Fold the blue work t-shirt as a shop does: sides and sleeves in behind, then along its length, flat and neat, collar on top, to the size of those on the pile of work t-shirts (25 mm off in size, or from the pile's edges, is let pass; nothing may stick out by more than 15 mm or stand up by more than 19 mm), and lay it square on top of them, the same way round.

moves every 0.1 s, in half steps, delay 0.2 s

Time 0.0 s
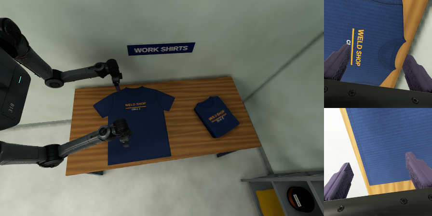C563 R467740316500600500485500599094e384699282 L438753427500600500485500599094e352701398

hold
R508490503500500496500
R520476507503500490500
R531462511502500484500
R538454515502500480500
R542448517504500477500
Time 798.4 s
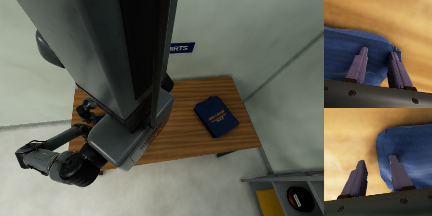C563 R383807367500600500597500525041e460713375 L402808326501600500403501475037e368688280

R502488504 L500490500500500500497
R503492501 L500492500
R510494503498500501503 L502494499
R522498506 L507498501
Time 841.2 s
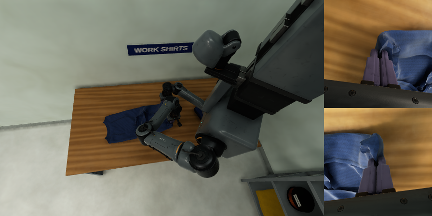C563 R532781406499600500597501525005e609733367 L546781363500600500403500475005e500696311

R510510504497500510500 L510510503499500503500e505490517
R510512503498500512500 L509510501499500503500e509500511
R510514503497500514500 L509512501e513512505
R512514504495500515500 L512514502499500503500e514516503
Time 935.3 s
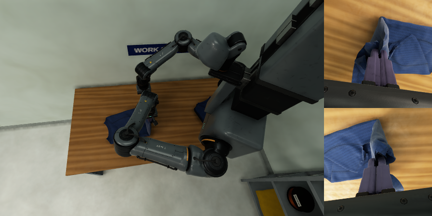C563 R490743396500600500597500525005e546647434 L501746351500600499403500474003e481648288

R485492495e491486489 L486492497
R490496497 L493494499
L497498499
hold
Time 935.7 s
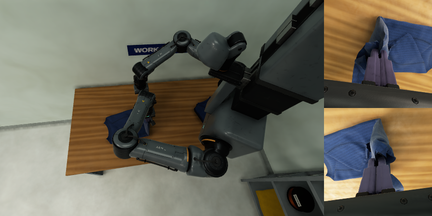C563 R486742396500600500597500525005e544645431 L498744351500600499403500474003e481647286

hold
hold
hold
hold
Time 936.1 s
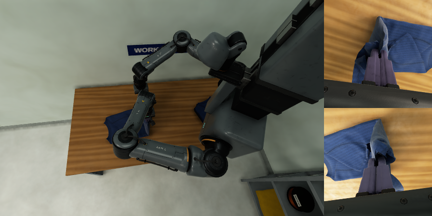C563 R486742396500600500597500525005e544645431 L498744351500600499403500474003e481647286

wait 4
R502500499 L503500501 B501501500
R504500500 B502501500
R504498500 L504500500 B503501500
R507498501 L507500501 B503502500
R509500501 L510500503 B503503500
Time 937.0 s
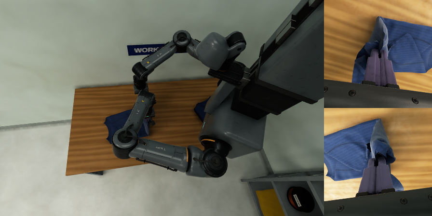C563 R486742396500600500597500525005e544645432 L498745351500600499403500474003e480647287

R511500500 L511500500 B504503500
R512500504 L512500502 B506503500
R512500504 L512498504 B506503500
R514500503 L517498504 B507504500
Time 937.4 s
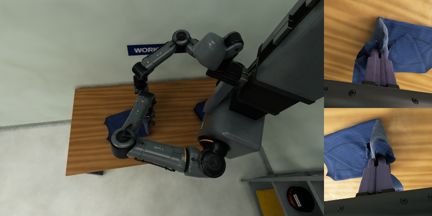C563 R487742395500600500597500525005e543645433 L498745351500600499403500474003e478647287

R520500502 L520500502 B507505500
R519500503 L519500503 B508505500
R519500503 L519500503 B509505500
R521500504 L520500502 B510506500
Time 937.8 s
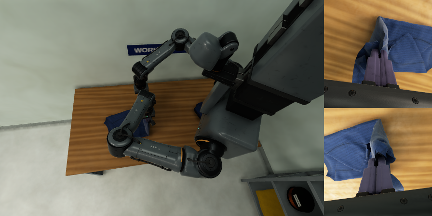C563 R486742395500600500597500525005e542645435 L498744351500600499403500474003e475648288

R523498504 L523500504500502500500 B510506500
R525500503 L525500503 B510506500
R528500504 L528500504 B511507500
R528500504 L527500502 B512507500
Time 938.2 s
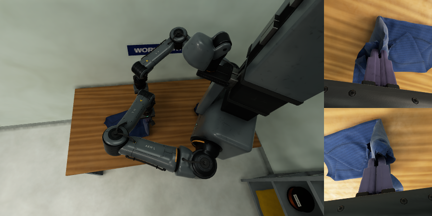C563 R486741396500600500597500525005e539645438 L498744351500600499403500475003e470648290

R526500505 L525500503 B512507501
R530500505 L528500506e505496517 B512508501
R532500504e517496515 L530500505 B513508500
R529500503e517494515 L529500503 B513508500
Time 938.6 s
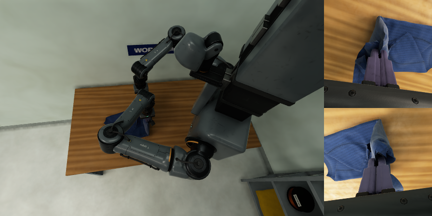C563 R487742396500600500597500525005e537645441 L498745351500600499403500475003e465649292

R531500507e520496518 L533500506 B513508500
R532500504 L534500503 B514509500
R534500503 L534500503 B514509500
R530498505 L531498507 B514509500
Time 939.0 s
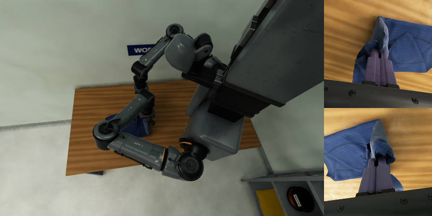C563 R487742396500600500597500525005e534644443 L499745351500600499403500475003e460650296

R535500505 L535500505 B514508500
R535500505 L535500505 B515508500
R535500505 L533500506 B515509501
R535500505 L532500504 B515509501
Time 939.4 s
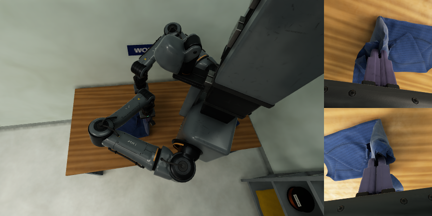C563 R487742396500600500597500525005e531644446 L498745351500600499403500475003e454651300

R534500503 L534500503 B514509500
R533500506 L535500505 B514509500
R535500505 L535500505 B515509500
R534500503 L532500504 B515509500
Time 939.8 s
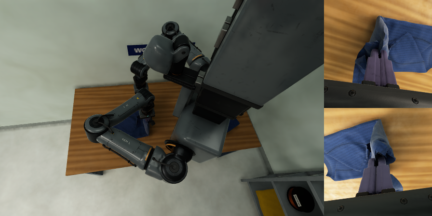C563 R487741396500600500597500525005e529645448 L498745351500600499403500475003e449652303

R533500506 L533500506 B514509500
R533500506 L532500504 B513508500
R532500504e520494511 L532500504e514496523 B513508500
R530500505 L532500504 B513508501
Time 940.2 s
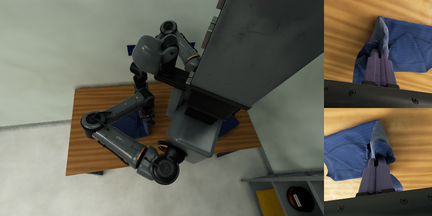C563 R487741396500600500597500525005e527645450 L498745351500600499403500475003e445653308

R528500504 L528500504 B513508501
R531502502 L529500503 B513508500
R529500503 L530498505 B512508500
R528500504500502500500 L528500504 B512507500
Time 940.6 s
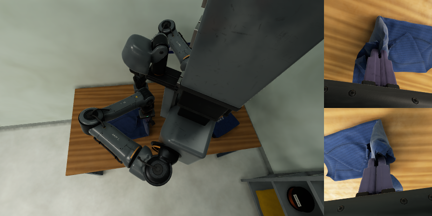C563 R486742396500600500597500525005e524645452 L498745351500600499403500475003e442653312

R526500505 L525500503 B511506500
R526500505 L524500505 B511506500
R523500504 L524500505 B510506500
R520500502 L522500502 B510506500
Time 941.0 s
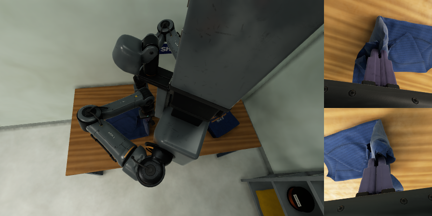C563 R487742396500600500597500524005e523645453 L498745351500600499403500475003e439654315

R521500504 L520500502 B509506500
R520500502 L519500503 B508505500
R518500501 L518500501 B507505500
R517500504 L516500502 B507504500
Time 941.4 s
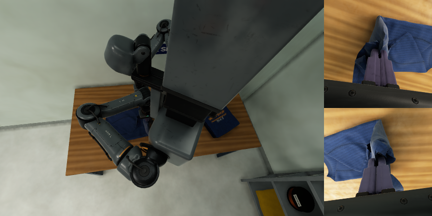C563 R486742396500600500597500524005e522646454 L498745351500600499403500475003e438655318

R514500503 L513500501 B507504500
R512500504 L512500504 B506503501
R511500500 L512500502 B504503501
R511500500 L511500500 B503503500
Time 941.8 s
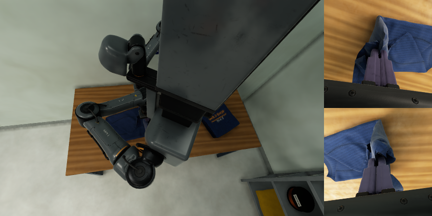C563 R486742396500600500597500525005e521646454 L498745351500600499403500475003e436656319

R509500501 L509500501 B503502499
R505500502 L504500500 B503501500
L503498501
R502500499 B501501500
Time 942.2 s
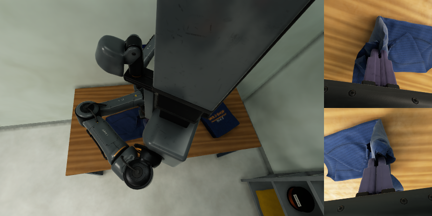C563 R486742396500600500597500525005e521646454 L498745351500600499403500475003e436656320

L502500499
hold
hold
hold
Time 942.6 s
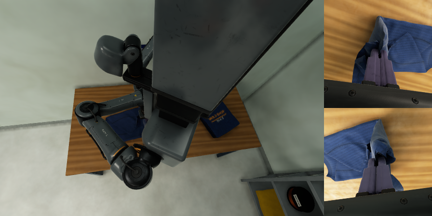C563 R486742396500600500597500525005e521646454 L498744351500600499403500475003e436656320

hold
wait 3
R493500499 L494500496e494488496
R483500496 L485500491e490484491
R478500494 L480500489e487478488
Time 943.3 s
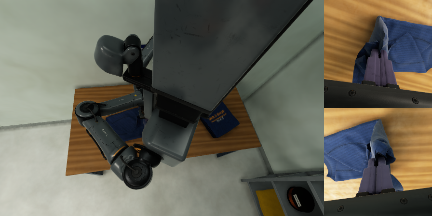C563 R486742396500600500597500525005e521647454 L498744351500600499403500475003e435655320

R478502494 L480502489e486478486
R478502494 L481502486e485490485
R474502494 L479502487e484494483
R473504492 L478504488
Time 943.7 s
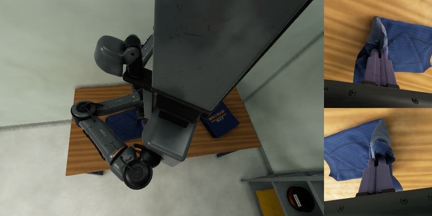C563 R482742395500600500597500525005e516646453 L494745348500600499403500475003e432651317

R471504492 L475504486
R471506492 L474506485
R471506492 L472506485
R469506493500498500500 L473508487
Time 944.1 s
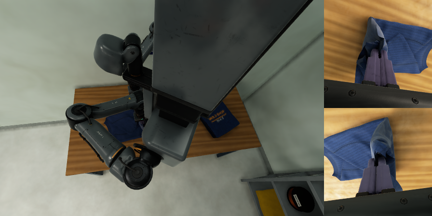C563 R475743393500600500597500525005e510646450 L489746345500600499403500475003e428651312

R468508491 L472508490
R468510491 L470508491502500499500
R467510492 L469510489
R467512492 L468512490
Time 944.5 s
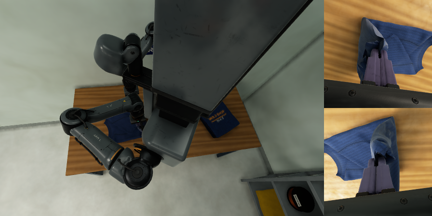C563 R469745391500600500597500525005e504647447 L483747343500600499403500475003e424651307

R466514490 L468514491
R466516490 L468516491
R466520490 L467518492
R467522492 L465520493
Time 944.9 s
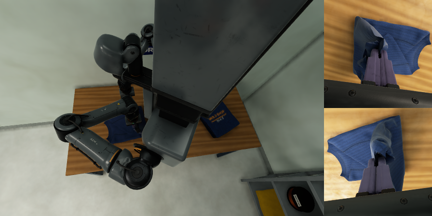C563 R461748389500600500597500525005e498649444 L476750340500600500403500475003e420652301

R467522492 L467522492
R467524492 L468524491
R468524491 L469524493
R468524491 L469524493
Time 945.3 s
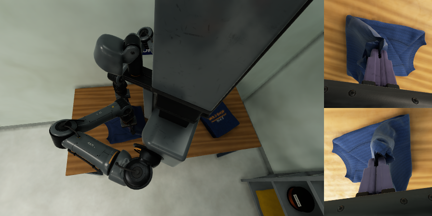C563 R454753387500600500597500525005e492653440 L468755339500600500403500475003e418654295

R469526493 L471524492e493520477
R471528492e476510479 L474526494
R474526494 L474526494
R472526494 L474526494
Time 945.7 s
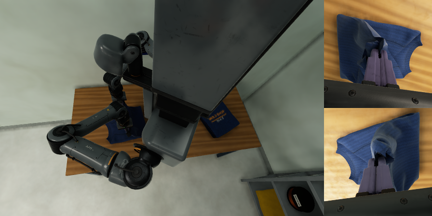C563 R447759386500600500597500525005e487656435 L462761337500600500403500475003e416658290

R474530494 L474528494
R475532493 L475530493
R475530493 L478530494
R478530494 L479530496
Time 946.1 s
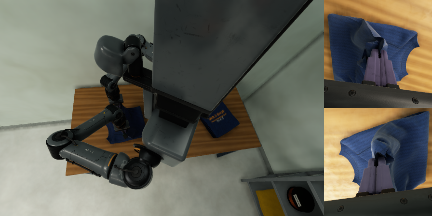C563 R441765384500600500597500525005e483660431 L456767336500600500403500475003e415661286

R479530496 L479530496
R481530495 L482528494
R483530496 L482528494
R483528496 L483528496e502508499
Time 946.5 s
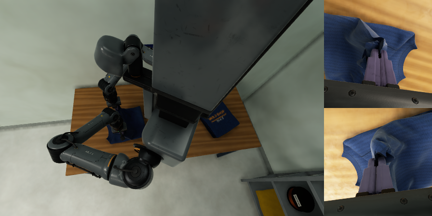C563 R436772383500600500597500525005e480664426 L451773334500600500403500475003e415665283

R483528496 L486526497
R486526497 L486524497
R488526498 L488526496
R488526496 L488524496
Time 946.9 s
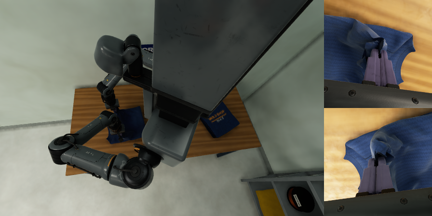C563 R432778382500600500597500525005e478668422 L448779333500600500403500475003e415667283

R488524496 L490522496
R488520498 L490522497
R490520497 L491520499
R493520499 L493518499
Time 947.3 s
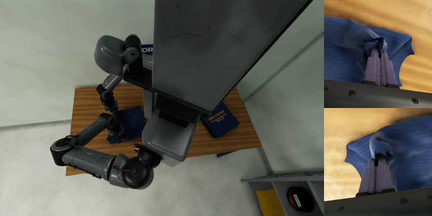C563 R430784381500600500597500525005e476672419 L445785333500600500403500475003e416670282

R493516499 L495516498
R497510497 L496510500
hold
hold
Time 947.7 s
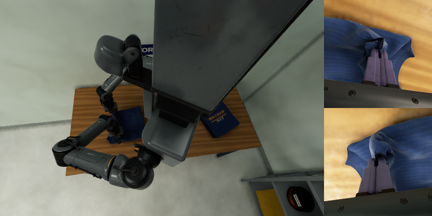C563 R428787381500600500597500525005e475674416 L444789332500600500403500475003e416672282

hold
hold
R498504501 L499504498
R497510499 L497508499
R496512495 L497512497
